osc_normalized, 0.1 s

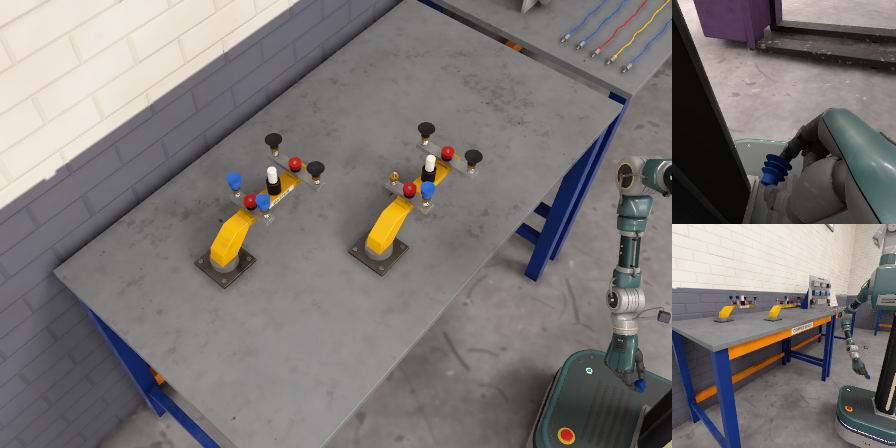R 35 -15 469, -61 10 -79, 16 99 0, 12, tips 16 29 124, 16 67 125, 7 45 63, -10 43 56, -22 41 51. Base. Camera 373 950 2155, 29 -50 -82, -88 -48 -2

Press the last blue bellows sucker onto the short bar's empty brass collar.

[0.001, -0.002, 0.059, 0.000, 0.000, 0.000, 1.00, 0.000, 0.000, 0.000, 0.000, 0.000, 0.000, 0.000, 0.000, 0.000, 0.000, 0.000, 0.000, 0.000, 0.000, 0.000, 0.000, 0.000, 0.000]
